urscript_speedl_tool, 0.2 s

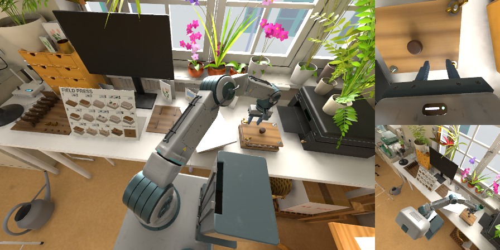R 390 675 534, 0 100 1, -99 0 12, 42. Base. Head -80 53. Camera 773, 0 80 61, 100 0 0

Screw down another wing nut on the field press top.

speedl(in_tool([0.012, 0.094, -0.001, 0.00, 0.00, 0.00]), a=5)
rq_move(158)
set_base([-0.001, 0.000, -0.01])
set_head([0.00, 0.00])
